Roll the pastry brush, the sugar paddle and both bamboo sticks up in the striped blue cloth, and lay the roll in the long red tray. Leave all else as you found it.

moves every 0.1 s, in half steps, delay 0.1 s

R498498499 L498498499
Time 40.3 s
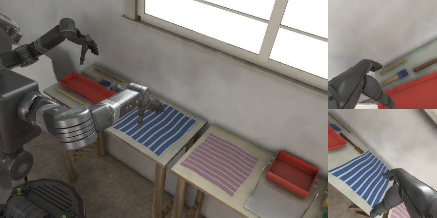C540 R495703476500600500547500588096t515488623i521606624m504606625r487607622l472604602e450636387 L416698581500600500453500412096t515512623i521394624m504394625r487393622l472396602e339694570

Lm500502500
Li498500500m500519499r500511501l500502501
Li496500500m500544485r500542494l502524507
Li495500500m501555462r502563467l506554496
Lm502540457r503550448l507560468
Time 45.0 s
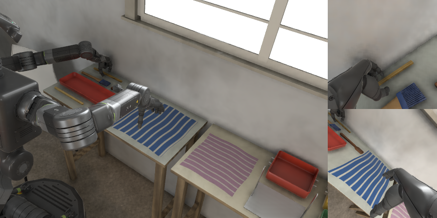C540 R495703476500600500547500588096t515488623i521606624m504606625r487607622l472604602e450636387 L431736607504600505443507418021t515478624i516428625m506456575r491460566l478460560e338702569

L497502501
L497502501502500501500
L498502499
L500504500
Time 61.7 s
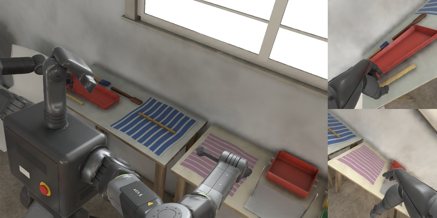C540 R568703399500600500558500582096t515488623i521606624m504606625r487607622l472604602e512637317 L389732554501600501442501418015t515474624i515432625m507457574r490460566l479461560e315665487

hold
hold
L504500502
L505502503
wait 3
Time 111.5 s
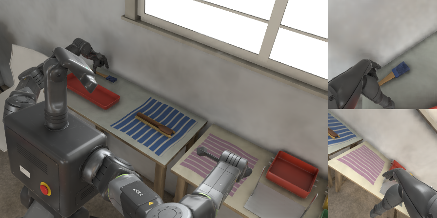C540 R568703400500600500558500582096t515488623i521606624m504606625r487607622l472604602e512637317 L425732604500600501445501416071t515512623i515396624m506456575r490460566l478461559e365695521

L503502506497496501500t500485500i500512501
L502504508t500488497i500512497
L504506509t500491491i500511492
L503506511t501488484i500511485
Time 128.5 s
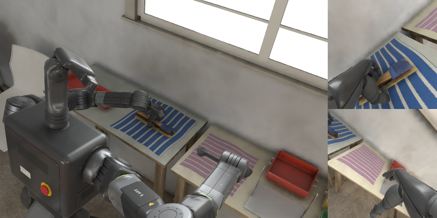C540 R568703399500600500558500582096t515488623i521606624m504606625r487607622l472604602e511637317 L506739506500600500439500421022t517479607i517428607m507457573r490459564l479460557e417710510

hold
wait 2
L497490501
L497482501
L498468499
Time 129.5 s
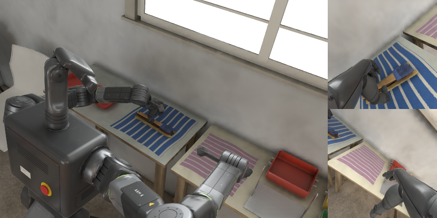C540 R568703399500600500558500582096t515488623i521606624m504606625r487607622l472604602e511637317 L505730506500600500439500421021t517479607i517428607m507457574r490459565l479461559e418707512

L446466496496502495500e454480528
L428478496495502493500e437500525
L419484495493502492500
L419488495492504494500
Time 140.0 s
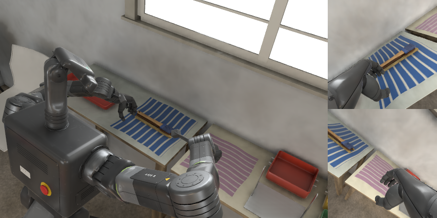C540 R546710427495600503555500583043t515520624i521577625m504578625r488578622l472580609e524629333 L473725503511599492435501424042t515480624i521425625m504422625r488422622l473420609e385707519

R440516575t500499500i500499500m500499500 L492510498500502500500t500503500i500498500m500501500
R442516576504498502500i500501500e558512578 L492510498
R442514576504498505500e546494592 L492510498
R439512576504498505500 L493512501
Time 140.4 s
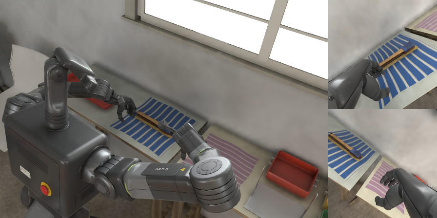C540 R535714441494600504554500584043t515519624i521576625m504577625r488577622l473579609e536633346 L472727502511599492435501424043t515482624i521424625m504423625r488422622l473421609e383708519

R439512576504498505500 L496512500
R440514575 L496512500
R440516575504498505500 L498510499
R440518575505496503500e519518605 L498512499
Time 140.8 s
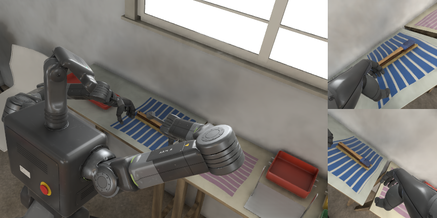C540 R523717456491599506553500585044t515517624i521577625m504577625r488577622l473579609e541629367 L471730502511599492435501424044t515483624i521423625m504423625r488422622l473421609e382709518

R441524573e527542598 L498512499
R447530567504498502500e529556595 L498512499e493502501
R451542558e526566591 L498510499
R457552547e524574583 L498510499
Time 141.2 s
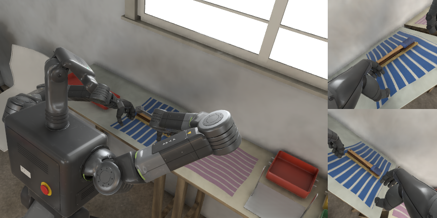C540 R512722471489599508551499586044t515517624i521577625m504577625r488577622l473579609e545635388 L471733502511599492435501424044t515483624i521423625m504423625r488422622l473421609e381711518

R469556529e516566563 L499512497
R484548514502500501500 L500508500
R494536503
R498522499 L498498499
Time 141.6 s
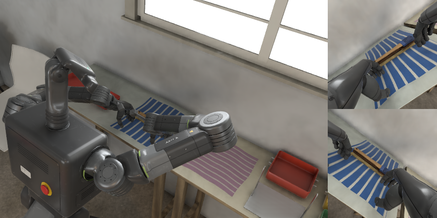C540 R507733476489599508551499586044t515517624i521577625m504577625r488577622l473579609e548647401 L471735502511599492435501424044t515483624i521423625m504423625r488422622l473421609e380712518

R499512497
R499504497
hold
hold
L500498500
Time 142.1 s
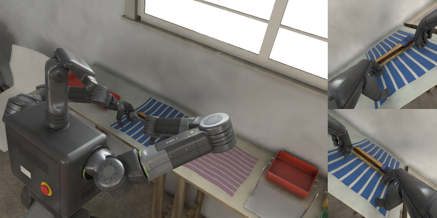C540 R507736476489599508551499586044t515517624i521577625m504577625r488577622l473579609e549649403 L471735502511599492435501424044t515483624i521423625m504423625r488422622l473421609e380712518

hold
R497496496
hold
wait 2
R501504498 L499506497
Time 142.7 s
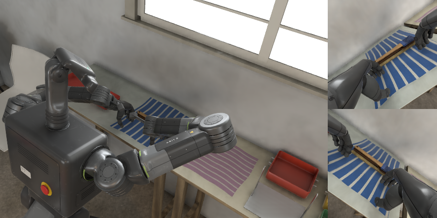C540 R506735476489599508551499586044t515517624i521577625m504577625r488577622l473579609e549649403 L471735503511599492435501424044t515483624i521423625m504423625r488422622l473421609e380712518

R501510498 L500512496
R500514496 L500518496499500497500
R499514497 L500516496
R499508497 L499512497
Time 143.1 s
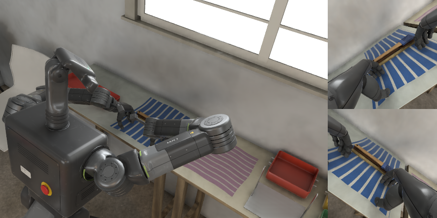C540 R507738475489599508551499586044t515517624i521577625m504577625r488577622l473579609e549650403 L472738502512599492435501424044t515483624i521423625m504423625r488422622l473421609e380713517

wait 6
L499498497
hold
hold
hold
R498500499
R498502499 L498500499
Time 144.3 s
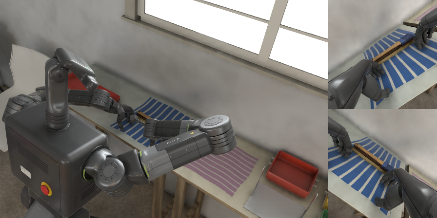C540 R507738475489599508551499586044t515517624i521577625m504577625r488577622l473579609e549651403 L472739502512599492435501424044t515483624i521423625m504423625r488422622l473421609e379714517

R498504499 L501504498
R498504499 L501506498
R498504499 L499506497
R498504499
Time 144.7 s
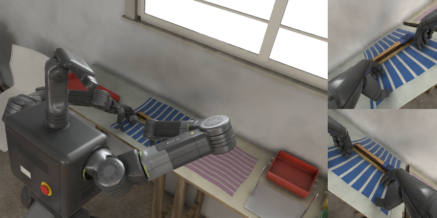C540 R507739475489599508551498586044t515517624i521577625m504576625r488577622l473579609e549652404 L472739502512599492435502424044t515483624i521423625m504424625r488422622l473421609e379714516

Lm500499501
R498504499m500501501
Lt500501500
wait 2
Rt500505500i500495500m500496501r500495500l500494500 L499504497t500495500i500505500m500504501r500505500l500505500
hold
Ri500495500r500495500l500494500 Li500505500m500505500r500506500l500505500
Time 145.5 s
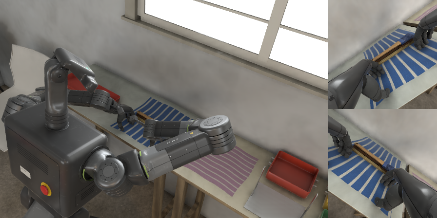C540 R507739476489599509551498586043t515518624i521576626m504576625r488576622l472578609e549652404 L472739502512599492435502424043t515482624i521425625m504424625r488423622l473422609e379715516

R497502496t500504500i500495500m500495500r500495500l500495500 L497504496t500496500i500505500m500505500r500506500l500505500
Ri500495500m500495500r500495500l500495500 Lm500505500r500506500l500505500
Rt500504500i500494500m500495500r500495500l500495500 Lt500496500i500505500m500505500r500506500l500505500
R497504496t500504500i500494500m500495500r500495500l500495500 Lt500496500i500505500m500505500r500506500l500505500
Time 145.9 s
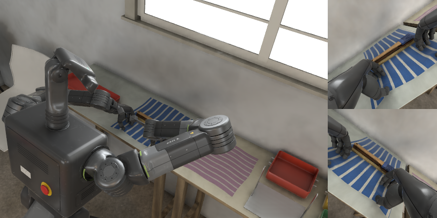C540 R507739476489599509551498586032t515523624i521569626m504571625r488569622l472570609e549652404 L472739502513599492435502424033t515477624i521431625m504428625r488431622l472429609e379715516

Rt500504500i500494500r500495500l500495500 Lt500496500i500505500m500505500r500506500l500505500
Rt500504500i500494500m500496500r500495500l500495500 Lt500496500i500505500m500505500r500506500l500505500
Rt500504500i500494500m500496501r500495500l500495500 Lt500496500i500505500r500506500l500505500
Rt500504500i500494500m500496501r500495500l500495500 Lt500496500i500505500m500504500r500506500l500505500
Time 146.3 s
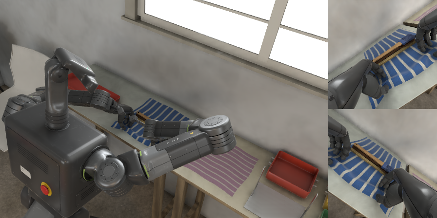C540 R507739476489599509551498586022t515527624i521561626m504568625r488563622l472564609e549652404 L472739502513599492435502424023t515473624i521437625m504432625r488439622l472435609e379715516

Rt499505500i500494500m500496501r500494500l500495500 Lt500495500i500505500m500504500r500506500l500505500
Rt499505500i500494500m500495500r500494500l500495500 L496506498t500495500i500505500m500504500r500506499l500505500
Rt500505500i500493499m500495500r500494500l501495500 Lt500495500i500505500m500504500r500506499l500505500
Rt500505500i500493499m500495500r500494500l501495500 L497504496t499495500i500505500m500504501r500506500l501505500
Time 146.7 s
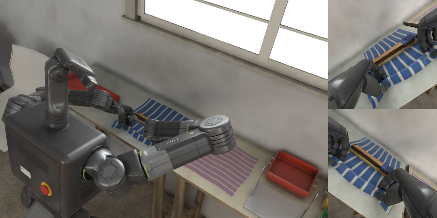C540 R507739476489599509551498586011t515532624i521554626m504564625r488556622l472557609e549652404 L472739502513599492435502424013t516468624i521444626m504436625r488446622l472442609e379715516

Rt500505500i500495499m500495500r500494500l500495500 Lt499495500i500506500m500504501l501505500
Rt500505500m500496500r500495500l500495500 Lt499495500i500506499m500504501r500503500l500505500
Rt500506499m500496500l500496500 Lt500494499i500506498m500505500l500505500
Rt500505499m500496500 Lt500493499m500505500
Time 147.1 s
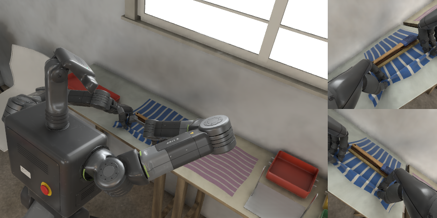C540 R507739476489599509551498586003t515536625i521550625m504558625r487549622l472551609e549652404 L472739502513599492435502424004t515463625i521449626m504440625r488452622l472448609e379715516

Rt500502499m500496500 Lt500492500m500505500
R499504497499502502500m500496501 Lt500498499i499501499m500504500
Rm500496501 L498506499i499501500m500505500
Rm500496501 Lm500505500
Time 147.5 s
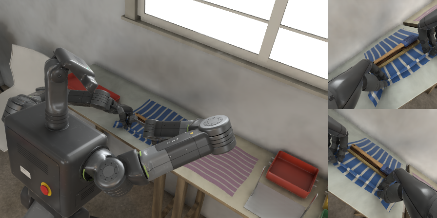C540 R507739476489599509551498586000t515537625i521550626m504554625r488547622l472549609e549652404 L472739502512599492435502424000t514461626i522448626m504445625r488453622l472451609e379715516

Ri500499499m500495500 Lm500504500
Rm500495500 Lm500504501
Rt501506498i499497499m500500499 Lm500504501
Rt501511497i499494498m500500499 Lt501496499i500504499m500499500
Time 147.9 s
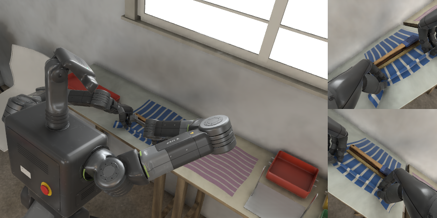C540 R507739476489599509552498586000t515537625i522550625m504549625r488547622l472549609e549652404 L472739502513599492435502424000t514462625i521449626m504450625r488453622l472451609e379715516

Rt501512497i499493498 Lt501491498i499507498m500500499
Rt501511497 Lt501487496i499508497m500501498
Li499508497m500502499
Rt501511496i499492497m500498499
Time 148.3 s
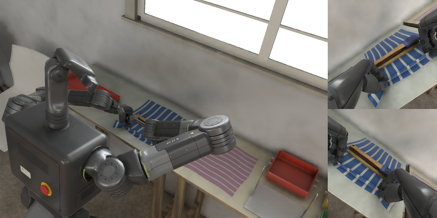C540 R507739476489599509552499586000t515538625i521550626m504550625r488547622l472549609e549652404 L472739502512599492435502424000t514462625i521450626m504450624r488453622l472451609e379715516

hold
Rt502518493i499489495m500496498 Lt502481493i498512496m500504499
Rt503527488i498484493m500494497 Lt504472487i498517492m500506497
Rt504528487i498483492m500493497 Lt504470486i498518492
hold
Lm501506497
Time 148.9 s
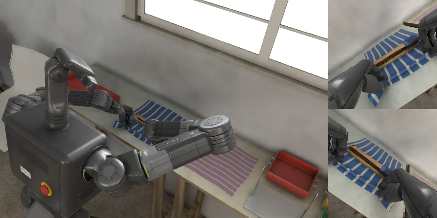C540 R506739476489599509552499586000t514540624i521550626m503549624r488547622l472549609e549652404 L472739502512599492434502424000t514460624i521449626m503450624r488453622l472451609e379715516

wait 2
R500500496 L498502499499500502500
R500496496497500501500 L497500501498500504500
R499492497496500503500 L499494502
R502486501496500503500 L499488502497498505500
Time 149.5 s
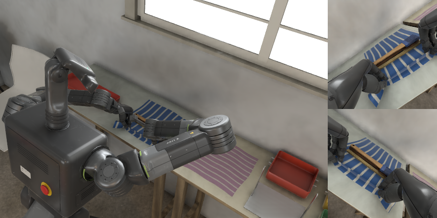C540 R506739475488599507552500586000t514540624i520551626m503549625r488547622l472549609e549652404 L472739502511599491434500425000t514460624i522449626m504450624r488453622l472451609e380714516

R503482504495500502500t504520492i500486494m502496498 L501484503495498504500
R504480505495500502500t503512496i500490496m501498499 L501482503495500504500t503479491i498514494m501504498
R504482505494500503500 L503484506495500504500t502487495i498510496m501502499
R504484505495500504500 L505482507495500504500
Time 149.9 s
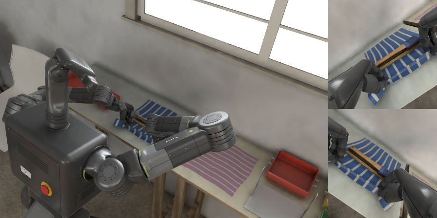C540 R507736476486599504552504586000t515540624i522551626m504550625r488547622l472549609e548648403 L472737502508599488435497424000t515460624i522449626m504450624r488453622l472451609e382713517

R507484508495500504500 L506482510494500503500i499511496
R509484509494500503500 L506484510494500503500
R508484511493500505500 L506484510493500505500
R509486509493500505500e501498498 L508486511494500506500
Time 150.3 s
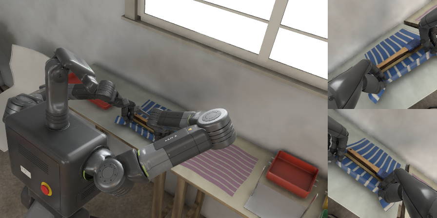C540 R508733478484599500551509585000t514540624i521551626m504550625r488547622l472549609e547645403 L474734504506599484435491424000t515461624i522449626m504450625r488453622l472451609e384711518

R509488509495500504500e505506496 L508488511495500504500
R507488508495500504500e505512498 L509490509495500504500
R505496507495500504500 L503496506494500503500
R503490506 L503490506
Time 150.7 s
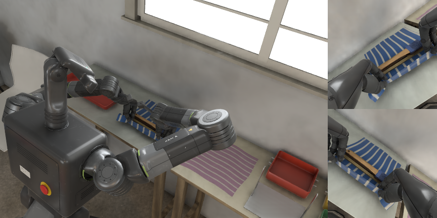C540 R510731480480598496551514585000t514540624i521551626m504550625r488547622l472549609e547645402 L475732506502598480436486425000t515461624i522449626m504450625r488453622l472451609e386709519

L499496502
hold
hold
hold
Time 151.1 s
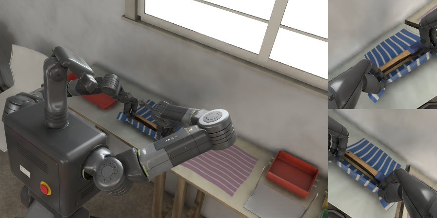C540 R510731480479598495551515585000t514540624i521551626m504550625r488547622l472549609e548645402 L476731507502598479435485425000t515461624i522449626m504450625r488453622l472451609e387708519

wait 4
R500498500497500501500 L499498502499500502500
R503496504496500503500 L502496505496500503500
R507496508494500503500 L504494509495500504500
R510494512493500505500 L507492513493500505500
